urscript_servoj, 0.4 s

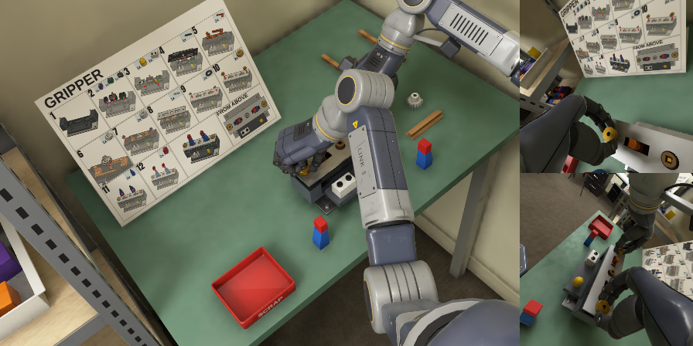R joints 23 55 -37 56 67 -95 -74, 571 -154 111, 1 0 -100, 4 100 0, 17, tips 17 30 124, 24 62 125, 5 62 125, -10 43 56, -22 42 51. L joints -31 45 -3 66 -34 -100 69, 572 26 111, 1 -1 -100, -70 -72 0, 18, tips 15 -30 124, 23 -62 126, 6 -63 125, -10 -43 56, -22 -41 51. Torso joints 596. Base. Camera 37 369 940, 55 -26 -79, -60 -79 -16
servoj([0.4003, 0.9680, -0.6382, 0.9785, 1.1608, -1.6516, -1.2981]) # right
rq_move(210) # right
set_thumb([0.017, 0.030, 0.124]) # right
set_index([0.024, 0.062, 0.125]) # right
set_middle([0.005, 0.062, 0.125]) # right
set_ring([-0.010, 0.043, 0.056]) # right
set_little([-0.022, 0.042, 0.051]) # right
servoj([-0.5359, 0.7881, -0.0472, 1.1569, -0.6019, -1.7447, 1.2073]) # left
rq_move(208) # left
set_thumb([0.015, -0.030, 0.124]) # left
set_index([0.023, -0.062, 0.126]) # left
set_middle([0.006, -0.063, 0.125]) # left
set_ring([-0.010, -0.043, 0.056]) # left
set_little([-0.022, -0.041, 0.051]) # left
set_torso([0.596])
set_base([0.000, 0.000, 0.0000])

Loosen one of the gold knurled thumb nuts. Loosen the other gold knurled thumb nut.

servoj([0.2899, 1.1216, -0.6696, 0.6801, 1.2405, -1.8006, -1.7053]) # right
rq_move(205) # right
set_thumb([0.016, 0.028, 0.124]) # right
set_index([0.024, 0.064, 0.125]) # right
set_middle([0.005, 0.063, 0.125]) # right
set_ring([-0.010, 0.042, 0.056]) # right
set_little([-0.021, 0.041, 0.051]) # right
servoj([-0.5876, 0.9377, 0.0144, 0.8907, -0.6868, -1.8849, 1.5705]) # left
rq_move(204) # left
set_thumb([0.015, -0.028, 0.124]) # left
set_index([0.024, -0.064, 0.125]) # left
set_middle([0.007, -0.064, 0.125]) # left
set_ring([-0.010, -0.042, 0.056]) # left
set_little([-0.021, -0.041, 0.051]) # left
set_base([0.000, 0.000, 0.0001])
